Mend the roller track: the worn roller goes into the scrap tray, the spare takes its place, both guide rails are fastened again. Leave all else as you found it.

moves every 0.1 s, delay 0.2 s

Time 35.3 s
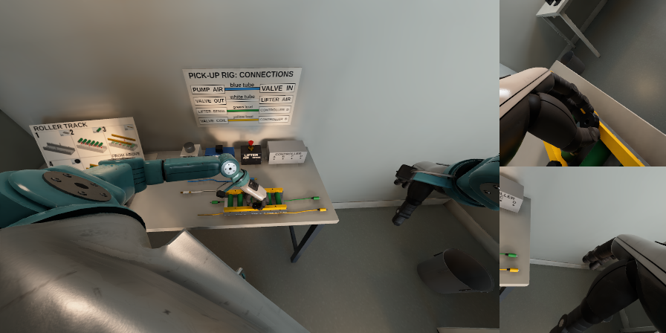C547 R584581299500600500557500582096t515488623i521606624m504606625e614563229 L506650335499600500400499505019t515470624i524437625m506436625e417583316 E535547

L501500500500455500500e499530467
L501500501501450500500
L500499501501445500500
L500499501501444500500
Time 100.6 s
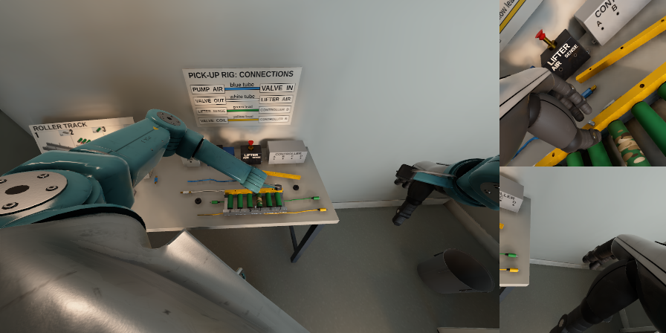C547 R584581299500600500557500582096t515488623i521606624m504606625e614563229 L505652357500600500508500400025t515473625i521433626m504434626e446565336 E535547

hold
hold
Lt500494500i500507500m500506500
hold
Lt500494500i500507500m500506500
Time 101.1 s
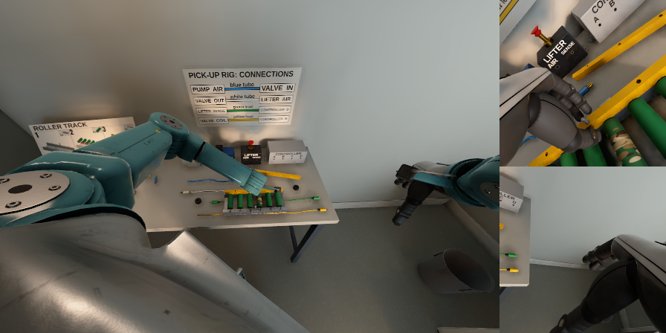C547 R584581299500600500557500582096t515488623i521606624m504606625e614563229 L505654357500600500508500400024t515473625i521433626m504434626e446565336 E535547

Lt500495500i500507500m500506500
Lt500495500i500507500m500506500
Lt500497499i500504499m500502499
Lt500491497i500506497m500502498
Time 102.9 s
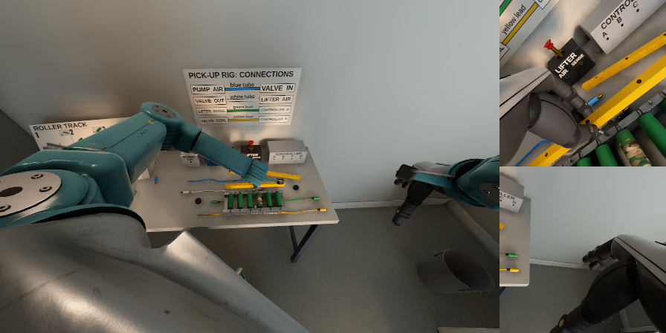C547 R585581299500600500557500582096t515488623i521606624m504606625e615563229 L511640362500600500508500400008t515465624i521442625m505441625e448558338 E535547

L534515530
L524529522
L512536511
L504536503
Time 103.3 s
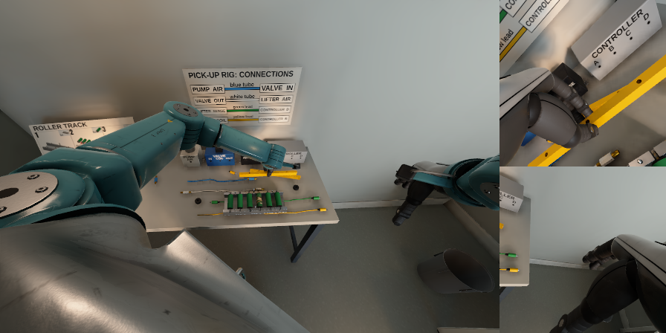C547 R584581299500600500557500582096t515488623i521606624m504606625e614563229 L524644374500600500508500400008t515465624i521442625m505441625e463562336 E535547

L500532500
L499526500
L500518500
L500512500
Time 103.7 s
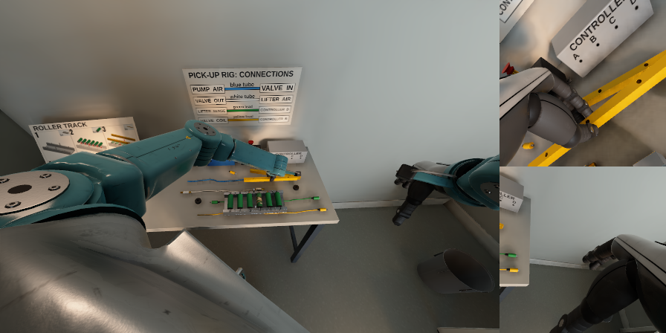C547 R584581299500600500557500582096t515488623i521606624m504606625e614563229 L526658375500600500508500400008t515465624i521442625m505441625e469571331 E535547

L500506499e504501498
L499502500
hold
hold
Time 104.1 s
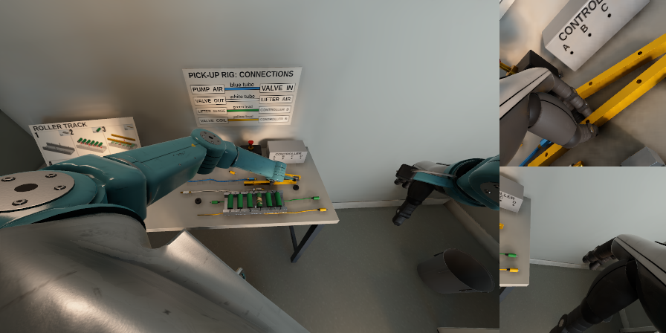C547 R584581299500600500557500582096t515488623i521606624m504606625e614563229 L526662375500600500508500400008t515465624i521442625m505441625e471572330 E535547

Lt502489497i500508498m500504499
Lt501496499i500503499m500501500
Lt500501500i500499500m500499500
Lt500501500
Lt500502500i500498500m500498500
Lt500502500i500498500m500497500
Lt500505500i500493500m500494500
Lt500505500
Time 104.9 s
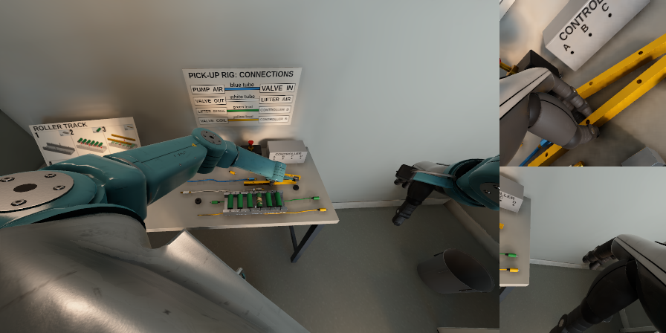C547 R584581299500600500557500582096t515488623i521606624m504606625e614563229 L526662375500600500508500400014t515468624i521440626m504439625e471572330 E535547

hold
hold
hold
hold
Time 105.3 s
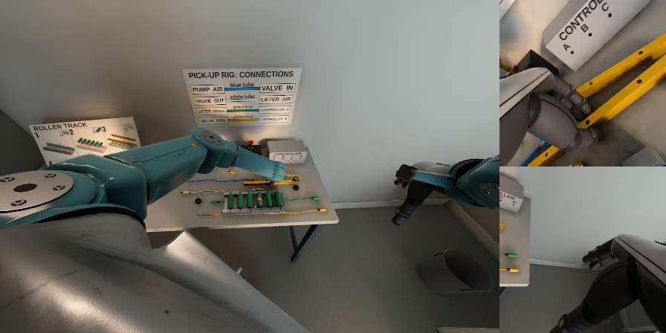C547 R584581299500600500557500582096t515488623i521606624m504606625e614563229 L525662375500600500508500400024t515473624i521434626m504434625e471572330 E535547

L500498500
L500490500
L500481500
L499473498
L498468496
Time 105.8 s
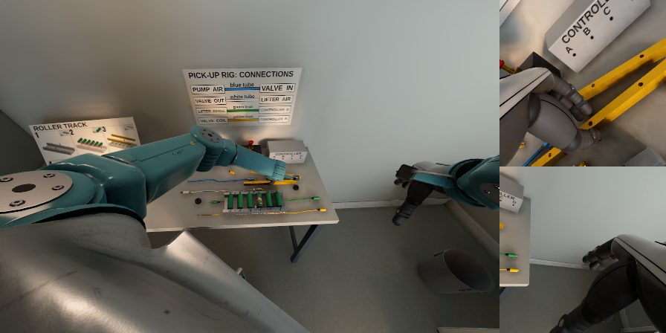C547 R584581299500600500557500582096t515488623i521606624m504606625e614563229 L526658375500600501508501400024t515473624i521434626m504434625e469570332 E535547

L497469494e485479510
L496474493e488483508
L497485495e493490505
L499495498
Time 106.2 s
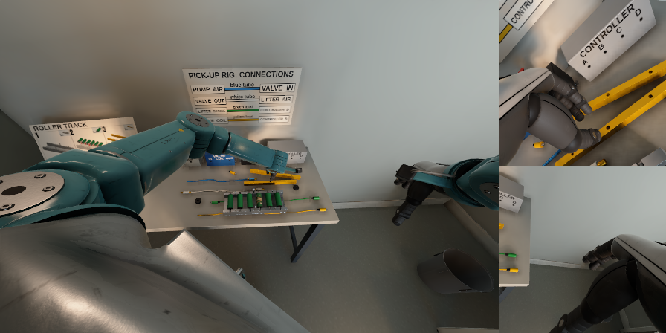C547 R584581299500600500557500582096t515488623i521606624m504606625e614563229 L524646373500600501508501400024t515473624i521434626m504434625e463562336 E535547

hold
hold
Lt500502500i500498500
Lt499510502i499488502m500508494
Lt500523502i497475502m501521476
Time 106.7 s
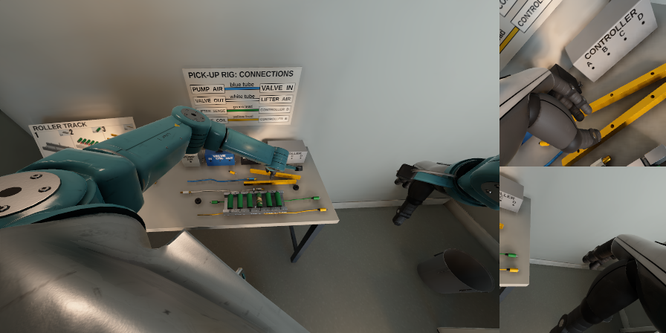C547 R584581299500600500557500582096t515488623i521606624m504606625e614563229 L524644372500600500508500400024t515473624i521433626m504434625e462561336 E535547

Lt500532499i495468498m501522460
Lt501529496i496475495m502511465
Lt500518497i497487496m501501477
Lt500508498m500500489
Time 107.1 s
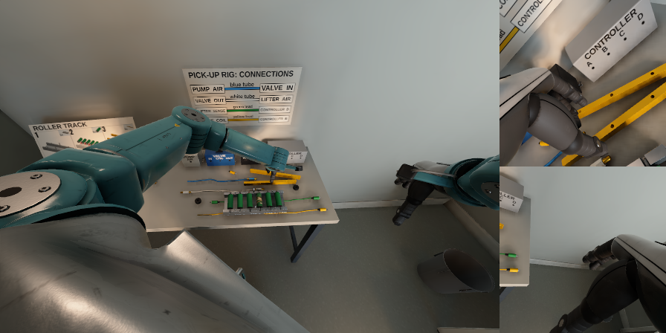C547 R584581299500600500557500582096t515488623i521606624m504606625e614563229 L524644372500600500508500400060t515504625i517402626m506457586e462561336 E535547

Lm500501494
Lm500500497
hold
hold
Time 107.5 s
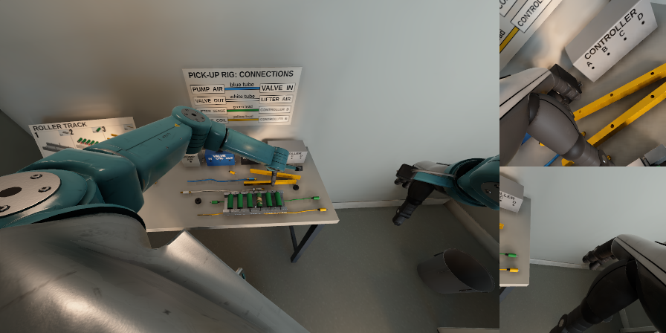C547 R584581299500600500557500582096t515488623i521606624m504606625e614563229 L524644372500600500508500400071t515512623i515397624m506457575e462561336 E535547

L501494495500493500500t500495502i500502501
L502488489500484500500t500488502i500508501
L504490479500472500500t500484501i500512501
L504495470500463500500t500488500i500512500e530509490
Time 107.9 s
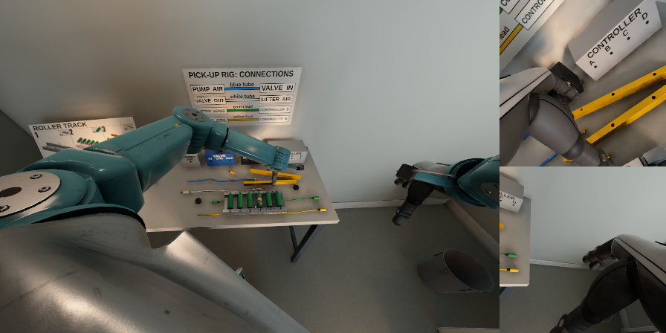C547 R584581299500600500557500582096t515488623i521606624m504606625e614563229 L525641370500600500519500402064t515507624i515400625m506456574e464561336 E535547

L500499466500458500500t500491500i500510500e530511488
L494500467500456501500t500489500i500510500e524513487
L485501471499455501500t500487500i500511500e515514490
L479501475499455500500i500511500e504513493
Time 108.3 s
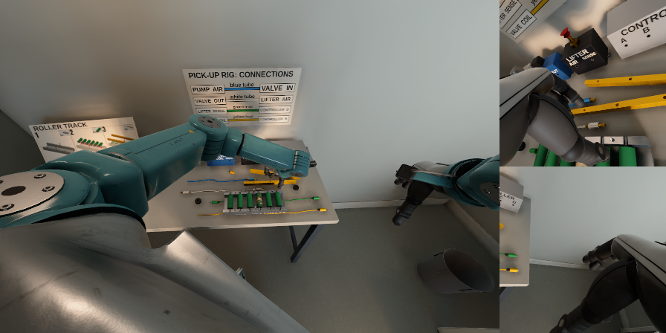C547 R584581299500600500557500582096t515488623i521606624m504606625e614563229 L524640357500600501571500429041t515492625i515415626m506456574e475566332 E535547

L473503479500456500500t500491500i500512500e494513496
L471507484500458501500t500491500i500506500e488515497
L479515490499469501500t500496500i500503500e491522492
L489521495499480500500t500497499i500507499m500500499e497527486
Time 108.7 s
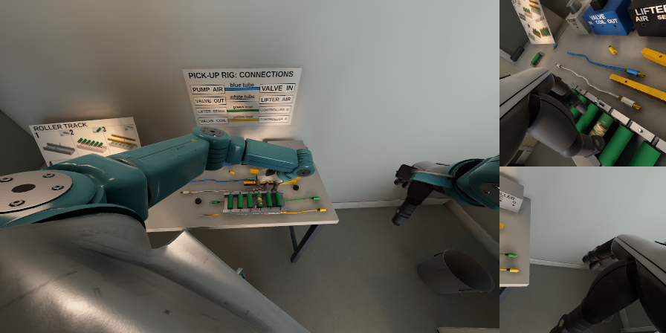C547 R584581299500600500557500582096t515488623i521606624m504606625e614563229 L514642348500600501599500487022t515479625i515429626m506456574e473572330 E535547

L495520497500490500500t500499500i500503500m500501500e501521487
L498516499t500497499i500504499m500501500
L499509500t501491498i501508498m500500498
Lt500499500i500499500m500499500
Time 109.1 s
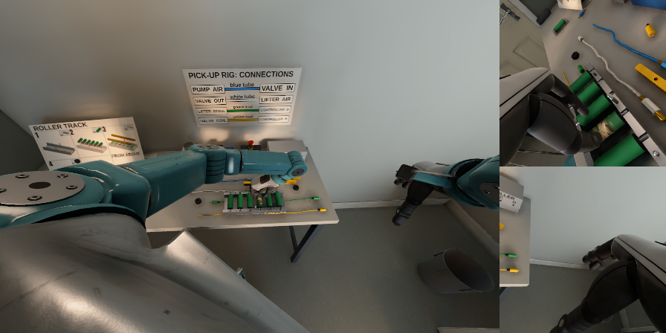C547 R584581299500600500557500582096t515488623i521606624m504606625e614563229 L511650346500600500600500506016t515476624i515433625m506457574e473580325 E535547

hold
hold
L501509500m500500501
L501517501
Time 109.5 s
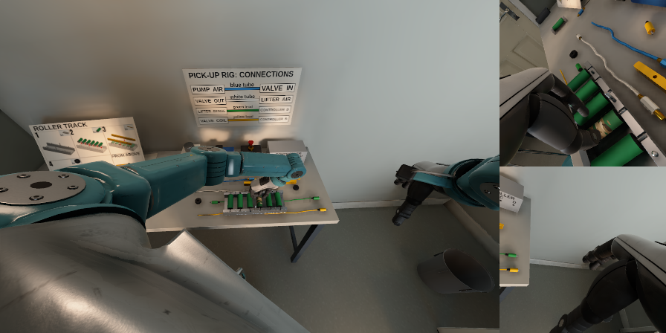C547 R584581299500600500557500582096t515488623i521606624m504606625e614563229 L511650346500600500600500505015t515474624i516432625m506456574e473580325 E535547

L501518500
L500514500
L500508499
hold
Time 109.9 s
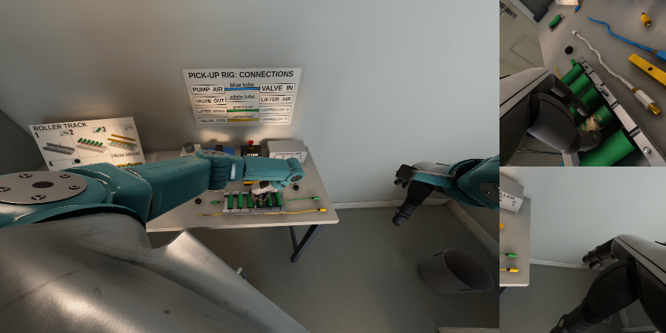C547 R584581299500600500557500582096t515488623i521606624m504606625e614563229 L511657346500600500600500505015t515474624i516432625m506456574e476582322 E535547

hold
hold
Lt500495500i500505500
hold
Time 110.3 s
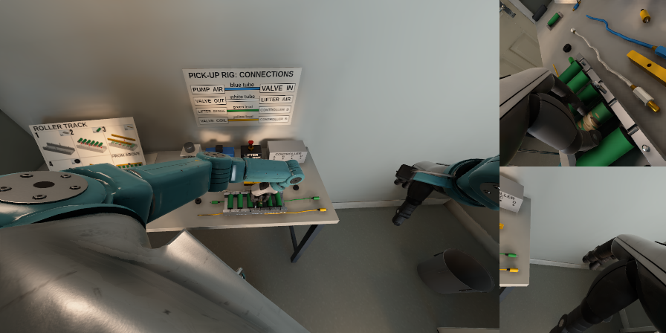C547 R584581299500600500557500582096t515488623i521606624m504606625e614563229 L511658346500600500600500505015t515474624i516432625m506456574e476583322 E535547

L500501501i500505500
Lt499500500i500501500
Lt500496499i500505499m500500499
Lt501492498i501509497m500500497
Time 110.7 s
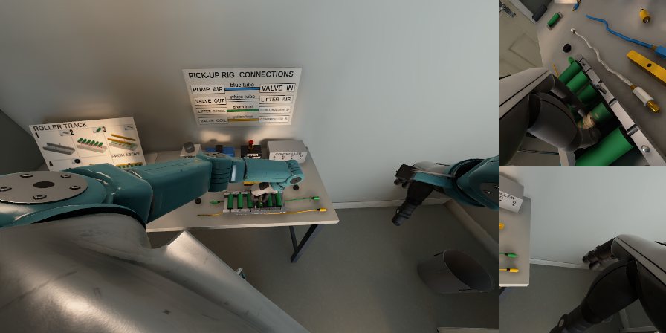C547 R584581299500600500557500582096t515488623i521606624m504606625e614563229 L511658346500600500600500505011t515471624i515435626m506456574e476583322 E535547

Lt501490497i501511496
Lm500500497
Lt501490497m500500497
Lm500500497
Lm500500497
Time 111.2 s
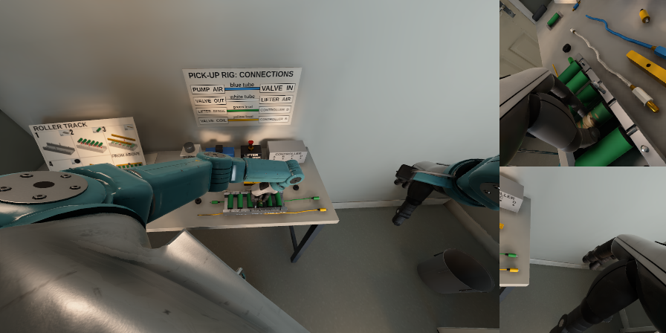C547 R584581299500600500557500582096t515488623i521606624m504606625e614563229 L511658346500600500600500505009t515470624i515436625m507456569e476583322 E535547

hold
Lt501490498i502510498m500500497
L500496500
L500491500m500500497
L500484500
L500476500i501511497m500499498
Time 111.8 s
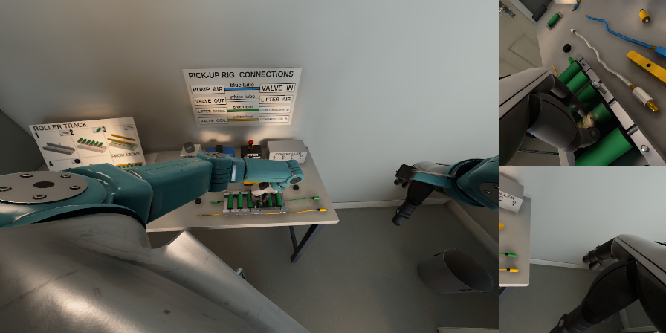C547 R584581299500600500557500582096t515488623i521606624m504606625e614563229 L511656346500600500600500505009t515470624i516436626m507456565e475582322 E535547

L497470499500508500500
L490467498500521500500e473485518
L482469496500532501500e464481520
L474476494499537501500e458482517
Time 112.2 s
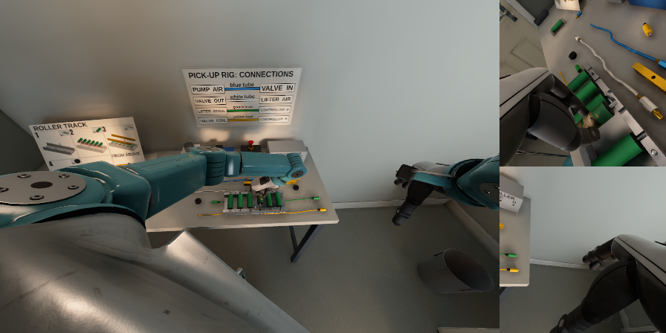C547 R584581299500600500557500582096t515488623i521606624m504606625e614563229 L510646346501600501600499496010t515470624i515436625m507455563e468578328 E535547

L472484494499534501500e458485512
L475489494499527500500e464487508
L483493495499517500500
L492497498
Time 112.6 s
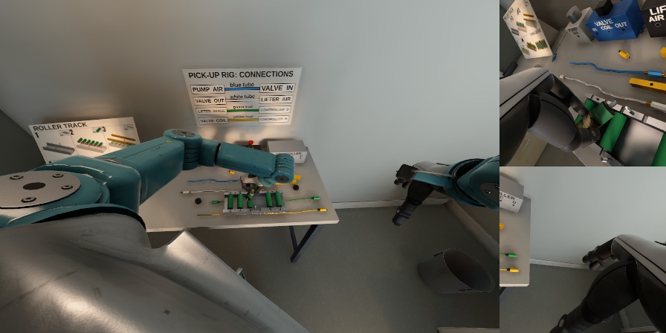C547 R584581299500600500557500582096t515488623i521606624m504606625e615563229 L499636344500600501586500448010t515470624i515437625m507455563e450571333 E535547

hold
L500500500500500501500
hold
hold
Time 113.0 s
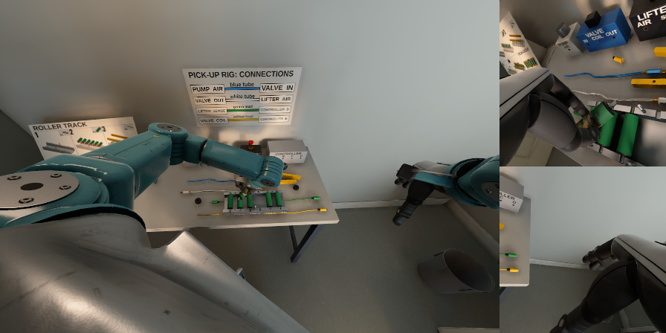C547 R584581299500600500557500582096t515488623i521606624m504606625e614563229 L496635343500600500580500440010t515470624i515437625m507455563e447570334 E535547

B499502501
B497509505
B495518511
B492527517
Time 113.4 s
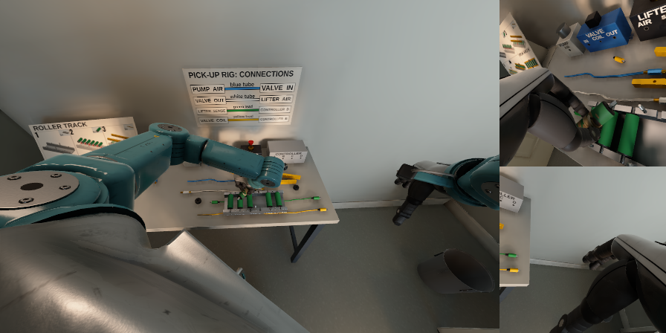C547 R584581299500600500557500582096t515488623i521606624m504606625e613563229 L496635343499600500580501440010t515470624i515437625m507455563e447570334 E535547

B489536523
B486544527
B483550531
B481555534
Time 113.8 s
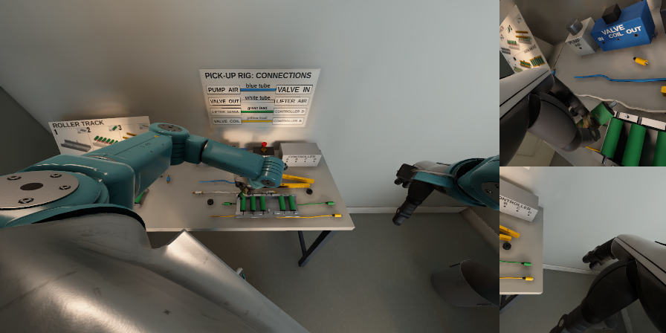C547 R584581299500600500557500582096t515488623i521606624m504606625e611563231 L496635343499600500580501440010t515470624i515437625m507455563e443570334 E535547

B480559537
B480561539
B479562540
B479562539
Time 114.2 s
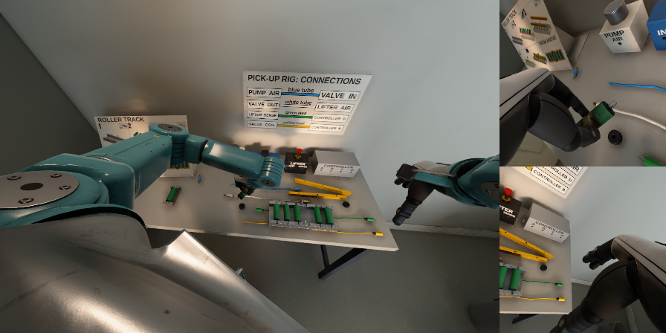C547 R584581299500600500557500582096t515488623i521606624m504606625e611563232 L496635343500600500580500440010t515470624i515437625m507455563e442570334 E535547

B480561538
B481558536
B482553534
B484548530
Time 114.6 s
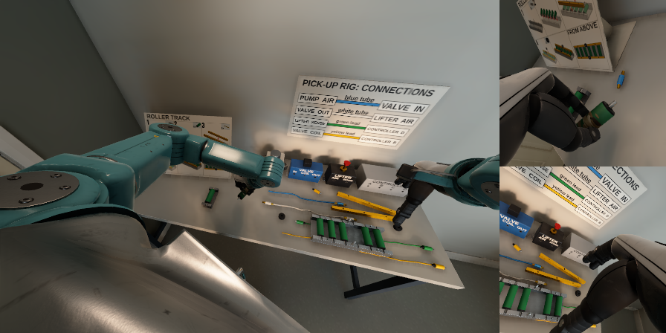C547 R585580299500600500557500582096t515488623i521606624m504606625e611563232 L496635343500600500580500440010t515470624i515437625m507455563e443570334 E535547

B487541526
B489534521
B492525516
B495516511
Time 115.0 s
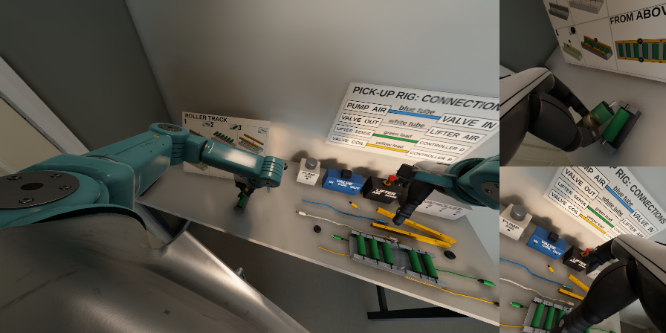C547 R585580299500600500557500582096t515488623i521606624m504606625e615563229 L496635343500600500580500440010t515470624i515437625m507455563e448570334 E535547

B498507505
hold
hold
hold
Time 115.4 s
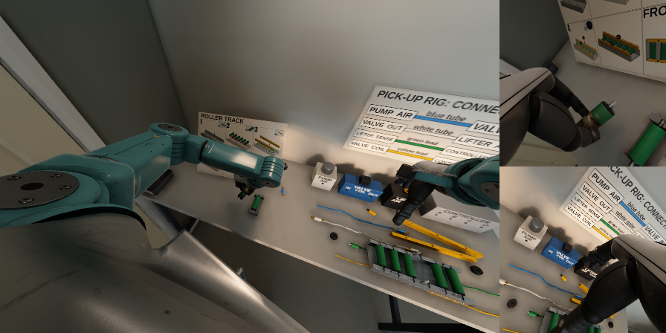C547 R585580299500600500557500582096t515488623i521606624m504606625e615563229 L496635343500600500580500440010t515470624i515437625m507455563e448570334 E535547

hold
L486501504500499500500
L472501508
L459502512500498500500
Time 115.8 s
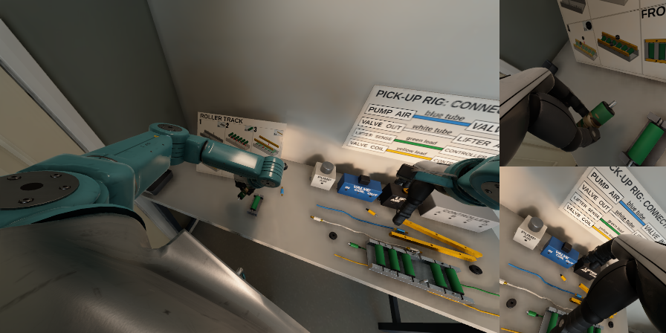C547 R584581299500600500557500582096t515488623i521606624m504606625e614563229 L494635343499600500580500440010t515470624i515437625m507455563e445569334 E535547

L450502514500497500500
L444502516500496500500
L442502517500495500500e453479490
L440503518500494500500
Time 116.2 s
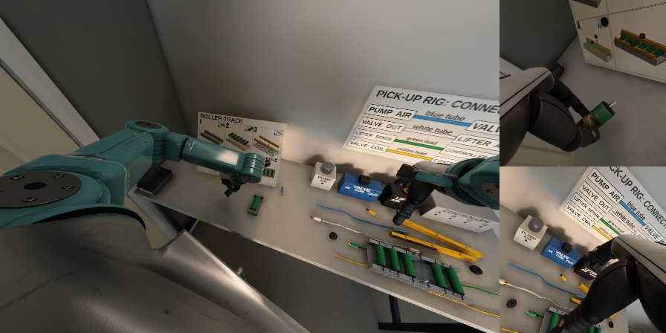C547 R584581299500600500557500582096t515488623i521606624m504606625e614563229 L477636348500600500582500443010t515470624i515437625m507455563e427565331 E535547

L440503518500494500500
L439503517500495500500
L440502518500495500500
L440502518500494500500
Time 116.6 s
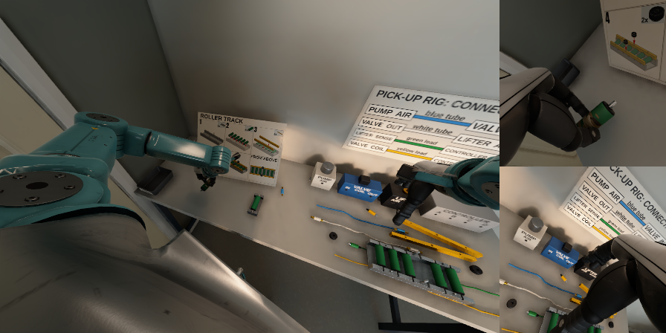C547 R584581299500600500557500582096t515488623i521606624m504606625e614563229 L451638356500600500586500450010t515470624i515437625m507455563e409556324 E535547

L440502517500494500500
L440502517500495500500
L440502518501495500500
L441502517501495500500
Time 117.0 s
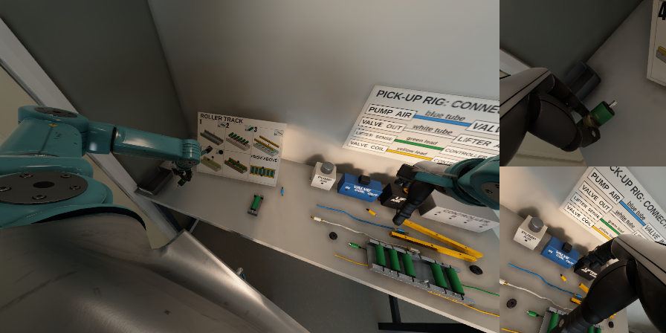C547 R584581299500600500557500582096t515488623i521606624m504606625e614563229 L425639364500600499590500457010t515470624i515437625m507455563e398549317 E535547

L443502516500495500500
L448503515500496500500
L454505514501497501500
L463510511501497501500
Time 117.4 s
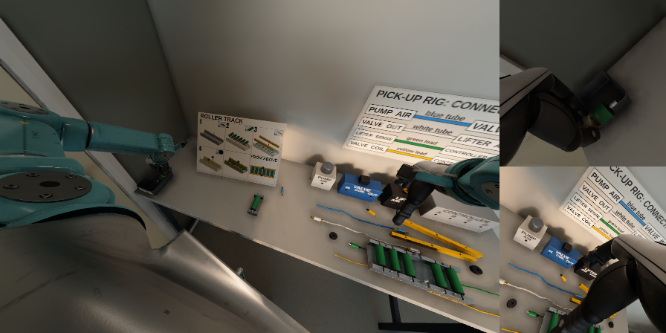C547 R584581299500600500557500582096t515488623i521606624m504606625e614563229 L400640371501600499593499464010t515470624i515437625m507455563e394545313 E535547

L474515507
L486517504500499500500
L495515502
L500509500
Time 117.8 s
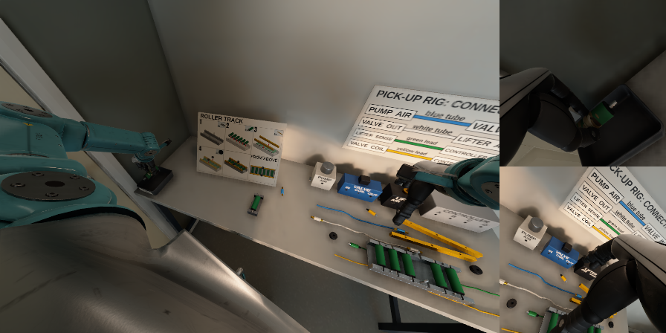C547 R584581299500600500557500582096t515488623i521606624m504606625e614563229 L385645375500600500594500467010t515470624i515437625m507455563e396548314 E535547

L500503500
hold
hold
hold
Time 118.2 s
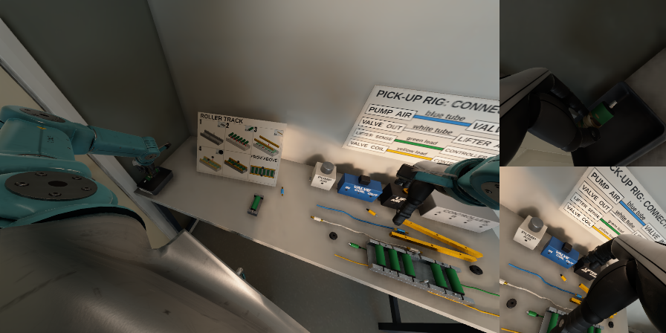C547 R584581299500600500557500582096t515488623i521606624m504606625e614563229 L385648375500600500595500467010t515470624i515437625m507455563e397550315 E535547

hold
L501500500
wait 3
L503508501500501500500
L505518502500502500500
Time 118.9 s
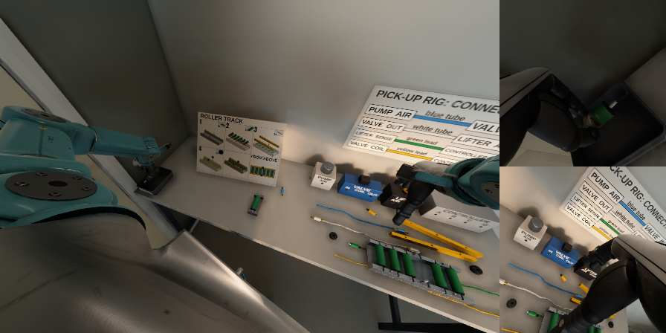C547 R584581299500600500557500582096t515488623i521606624m504606625e614563229 L385648375500600500595500467010t515470624i515437625m507455563e397550315 E535547

L503523501500502500500e511513508
L501523500e512513508
L500519500
L500514499
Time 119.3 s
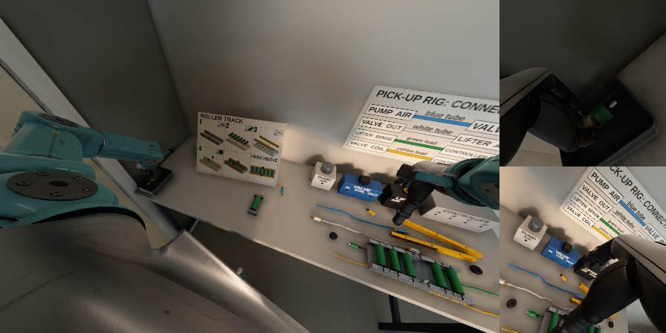C547 R584581299500600500557500582096t515488623i521606624m504606625e614563229 L386656376500600500594500465010t515470624i515437625m507455563e401555318 E535547

L500507500
hold
L500501500500501500500
hold
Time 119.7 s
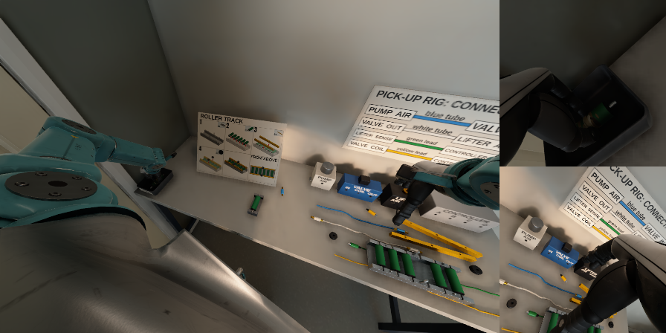C547 R584581299500600500557500582096t515488623i521606624m504606625e614563229 L386661376500600500594500465010t515470624i515437625m507455563e403558319 E535547

hold
Lt500492498i501508498m500500499
L500500500t500497499i500503499m500500499
Lt500501500i500499500m500500501
Lt500501500i500499500m500500501
Lt500502500i500498500
Lt500502500i500498500
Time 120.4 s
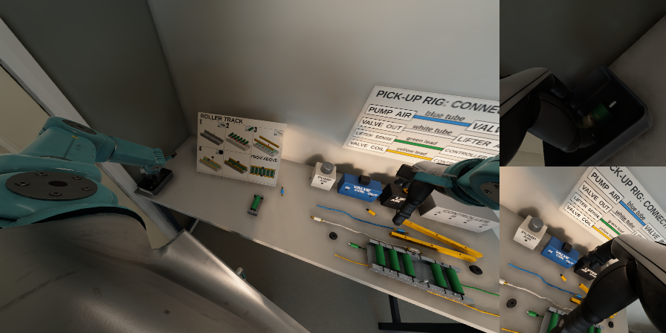C547 R584581299500600500557500582096t515488623i521606624m504606625e614563229 L386661376500600500593500464012t515472624i515435626m507455564e403558319 E535547

Lt500506500i500495500m500500501
Lt500505500m500502504
Lt500503500m500500506
L500499500m500500506
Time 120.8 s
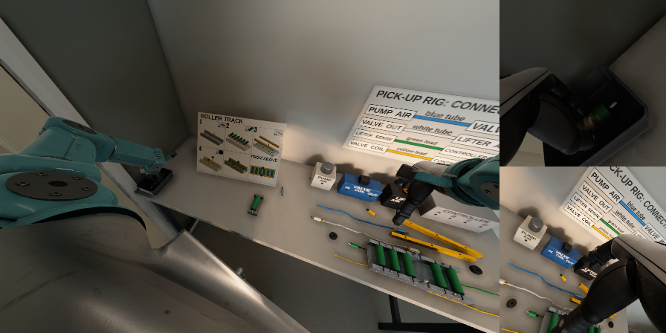C547 R584581299500600500557500582096t515488623i521606624m504606625e614563229 L386661376500600500593500464019t515476624i515430626m507456565e403558319 E535547

L500498500m500500506
L500489500m500500502
L500478500m499500502
L502465500m499500502
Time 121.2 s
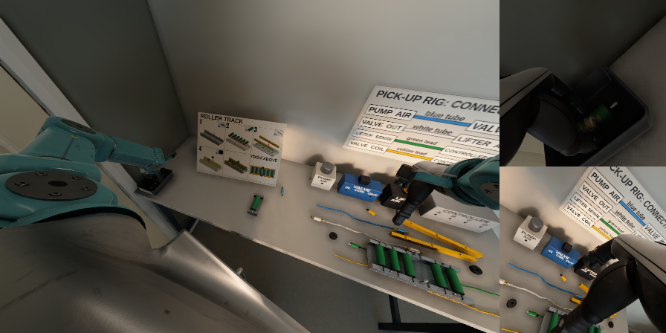C547 R584581299500600500557500582096t515488623i521606624m504606625e614563229 L386659376500600500593500464020t515477624i515429626m507456572e402557319 E535547

L508459498m500500502
L526464493m500500501
L545474488
L558486485
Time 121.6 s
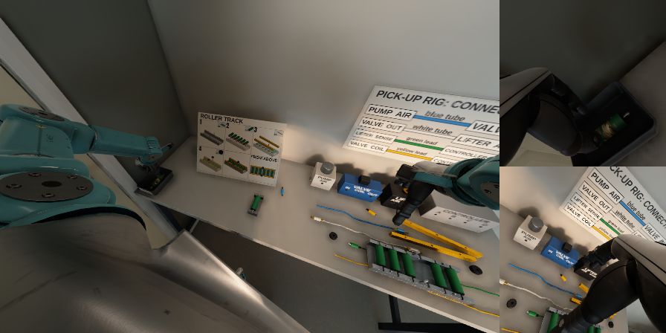C547 R584581299500600500557500582096t515488623i521606624m504606625e615563229 L391644375500600500593500464020t515477624i515429626m506456574e395547314 E535547

L562496485
L564501484
L564501484
L563501483e525516519
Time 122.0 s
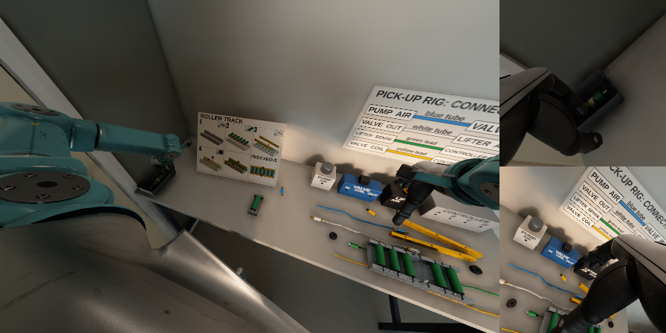C547 R584581299500600500557500582096t515488623i521606624m504606625e614563229 L417640368500600500593500464020t515477624i515429626m506456574e399549317 E535547

L563500483e530516521
L563500484
L562501484
L562501484
